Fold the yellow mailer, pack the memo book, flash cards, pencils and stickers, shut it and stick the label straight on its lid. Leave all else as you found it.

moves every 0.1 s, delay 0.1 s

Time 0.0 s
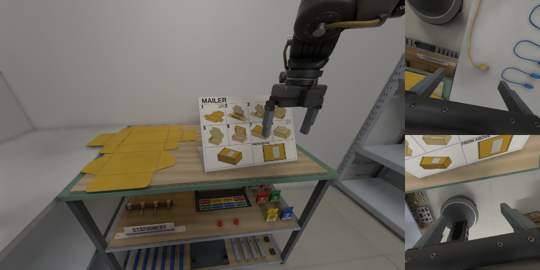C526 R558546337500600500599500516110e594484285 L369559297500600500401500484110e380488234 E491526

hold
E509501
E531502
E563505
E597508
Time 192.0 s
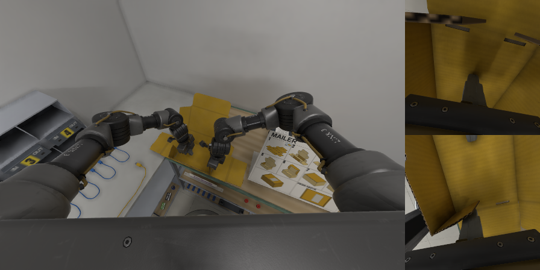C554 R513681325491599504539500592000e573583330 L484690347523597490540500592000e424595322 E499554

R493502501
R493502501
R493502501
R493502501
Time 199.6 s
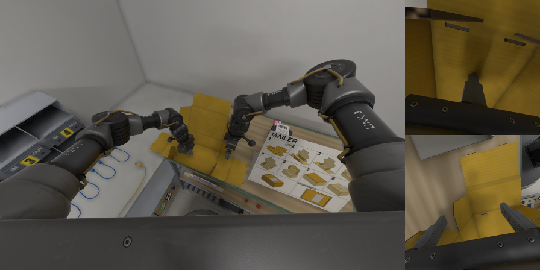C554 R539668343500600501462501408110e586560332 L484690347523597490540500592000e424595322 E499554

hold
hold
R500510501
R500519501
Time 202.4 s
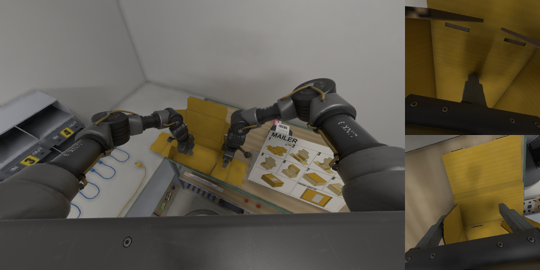C554 R536682336499600502461501408104e583572331 L484690347523597490540500592000e424595322 E499554

R494499497500500501500
R494499498
R494499498500500501489
R493499499
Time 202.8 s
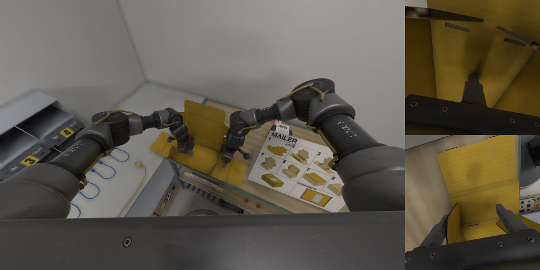C554 R534681335498600502460501408086e583573331 L484690347523597490540500592000e424595322 E499554

R493499500
R493500502
R493500503500499501489
R493500503
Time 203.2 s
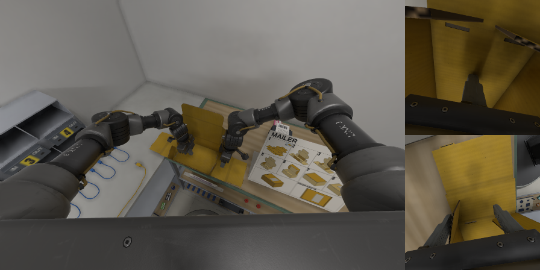C554 R531681334497600502460501408076e581573331 L484690347523597490540500592000e424595322 E499554

R493500503501500501500
R492501503501500501500
R492501503501500502489
R492501503
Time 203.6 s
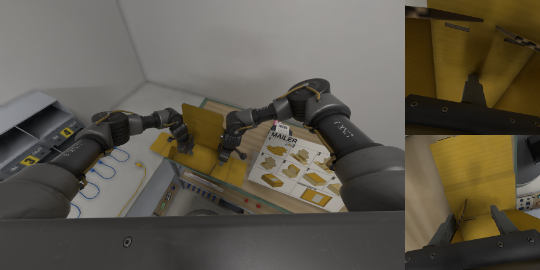C554 R529681335496600503460501408065e580573331 L484690347523597490540500592000e424595322 E499554

R492501502500500502500
R491501503501500503500
R492501503501500503494
R493501502501500503500
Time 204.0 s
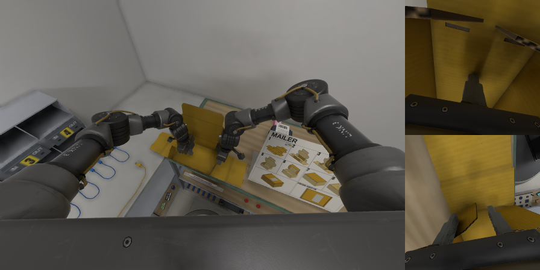C554 R526681336493600504460501408055e580574331 L484690347523597490540500592000e424595322 E499554

R493500501501499503500
R492500501
R492500502501500503500
R492501502
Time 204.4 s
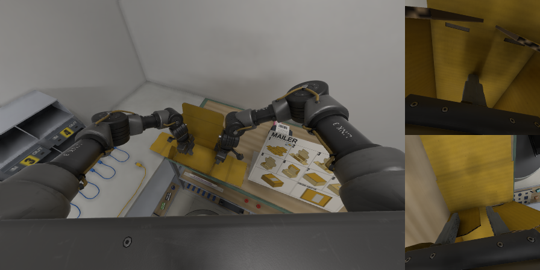C554 R523681336490599506461501408054e580574331 L484690347523597490540500592000e424595322 E499554

R493501502501500503500
R492500501
R493500501501500503500
R492501501501500503500
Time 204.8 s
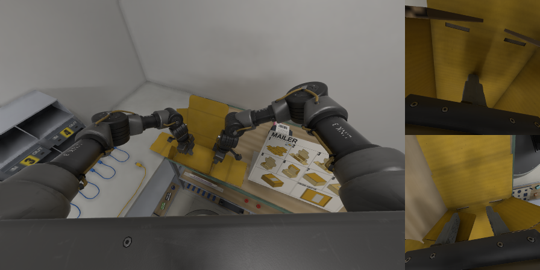C554 R520681336487599507460501408055e580575331 L484690347523597490540500592000e424595322 E499554

R493501503501500503500
R493501504501499503500
R493501505
R493502505501500503500
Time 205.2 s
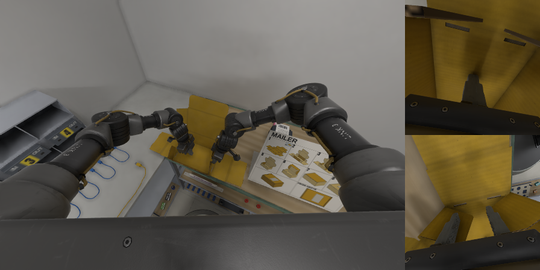C554 R518681337483598508460501408055e580576331 L484690347523597490540500592000e424595322 E499554

R494502506501500503500
R495502506501500503500
R496501507501500502500
R495502507501500502500
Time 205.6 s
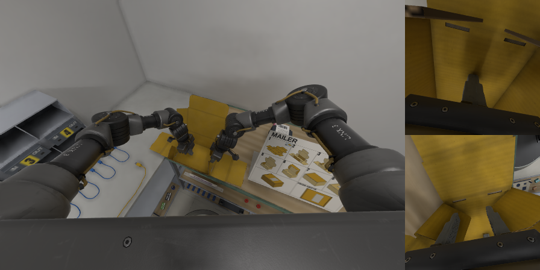C554 R516681339479597510460501408055e581577330 L484690347523597490540500592000e424595322 E499554

R496502507501500502500
R495502506501500503500
R496502507501500503500
R496502507
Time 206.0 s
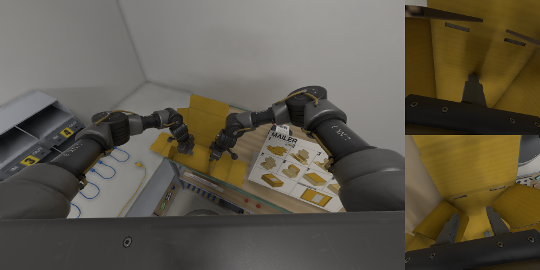C554 R514681341476597511460501408054e582578330 L484690347523597490540500592000e424595322 E499554

R497502507
R496502506
R497502506
R497502507
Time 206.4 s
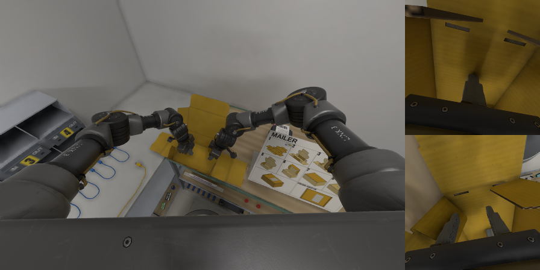C554 R513682343475596512460501408054e581579330 L484690347523597490540500592000e424595322 E499554

R497501507
R497501507
R498501507
hold
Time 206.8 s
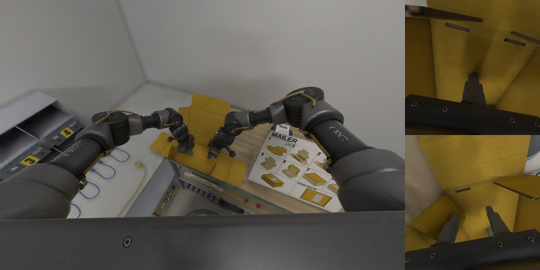C554 R512682345476596512460501408054e579579330 L484690347523597490540500592000e424595322 E499554

hold
hold
R504499491500499500500
R509498481499499498500e507494500
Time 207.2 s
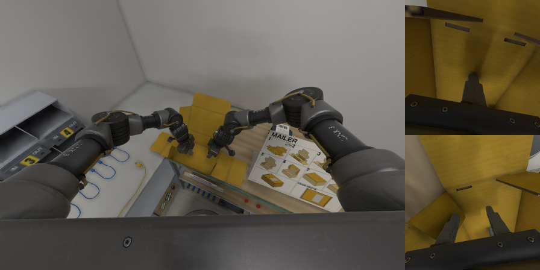C554 R512682346475596512460501408054e580579330 L484690347523597490540500592000e424595322 E499554

R516497475497499495500
R520497478496500492500
R524498487496500490500
R525499496496500490514
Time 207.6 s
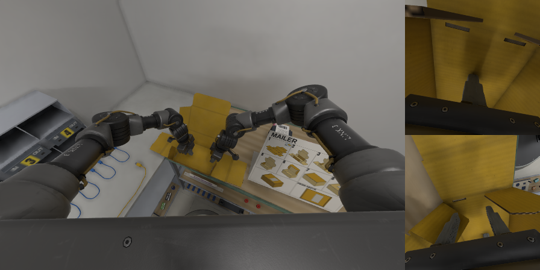C554 R518681337482598508461501408054e581576331 L484690347523597490540500592000e424595322 E499554

R523500500496500491500
R520499499496499492508
R513490499498493495500
R507480499499487498488
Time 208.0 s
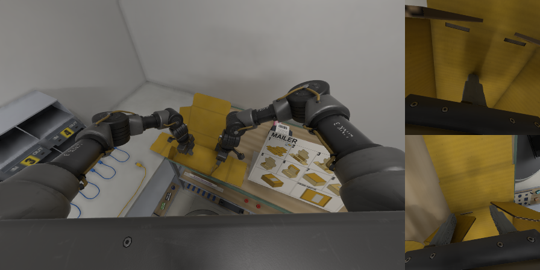C554 R527680336493600504462501407068e581572331 L484690347523597490540500592000e424595322 E499554

R504474500499484500500
R503474500499483500493
R504474501500483500500
R503475501500483500500
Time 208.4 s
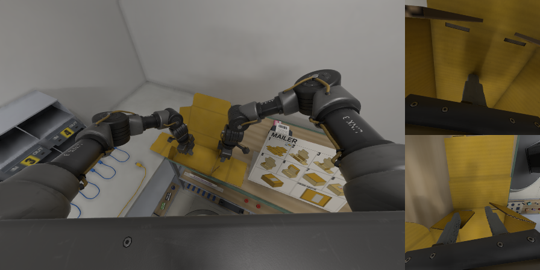C554 R529670335493600502483501401049e583563332 L484690347523597490540500592000e424595322 E499554

R502483503499482500500
R499491506499480501500
R499497509499480501500e497491501
R498498509498480502503
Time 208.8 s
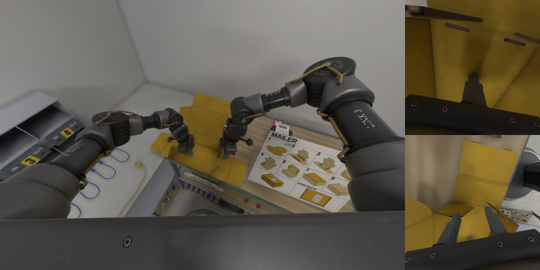C554 R529664336492600500508500400049e584558332 L484690347523597490540500592000e424595322 E499554

R498498509498480502500
R498497509499480502500
R499497509499481501495
R499497510499481501500
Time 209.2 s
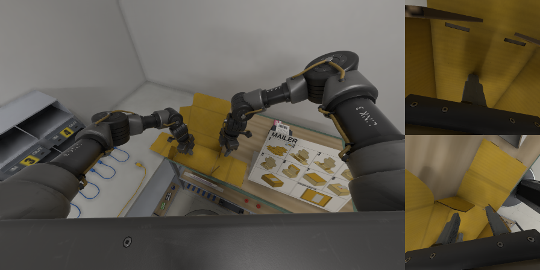C554 R528663339491599496535499406052e582555333 L484690347523597490540500592000e424595322 E499554

R499497510499480501500
R499497509499480502500
R499497509499480502500
R498498509499480502500
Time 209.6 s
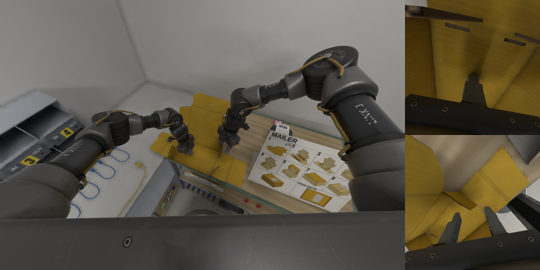C554 R528661342491599493556499417047e581553333 L484690347523597490540500592000e424595322 E499554

R498498510499481501500
R499497510499481501503
R499497510499480501500
R499497510498480502497
